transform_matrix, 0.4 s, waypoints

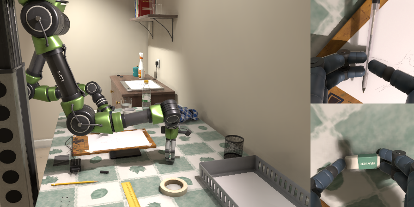R 555 -207 22, 0 0 -100, -43 -90 0, 51, tips 0 -34 146, 12 34 147, -12 34 146. L 293 123 33, 0 -2 -100, 65 -76 2, 2, tips 0 16 129, 12 -2 130, -12 -2 130. Camera 201 -1233 552, 25 93 -26, 97 -26 0
right matrix: 0.904 -0.429 0.002 0.555 -0.429 -0.904 0.005 -0.207 0.000 -0.005 -1.000 0.022; gripper: 0.051; thumb: 0.000 -0.034 0.146; index: 0.012 0.034 0.147; middle: -0.012 0.034 0.146
left matrix: 0.756 0.654 0.003 0.293 0.654 -0.756 -0.018 0.123 -0.010 0.016 -1.000 0.033; gripper: 0.002; thumb: 0.000 0.016 0.129; index: 0.012 -0.002 0.130; middle: -0.012 -0.002 0.130

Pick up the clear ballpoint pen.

right matrix: 0.980 -0.164 0.115 0.475 -0.178 -0.977 0.119 -0.137 0.093 -0.137 -0.986 0.083; gripper: 0.036; thumb: 0.000 -0.028 0.145; index: 0.012 0.029 0.146; middle: -0.012 0.029 0.146
left matrix: 0.900 0.408 0.154 0.387 0.436 -0.854 -0.283 0.133 0.016 0.322 -0.947 0.135; gripper: 0.000; thumb: 0.000 0.014 0.127; index: 0.012 -0.001 0.129; middle: -0.012 -0.001 0.129
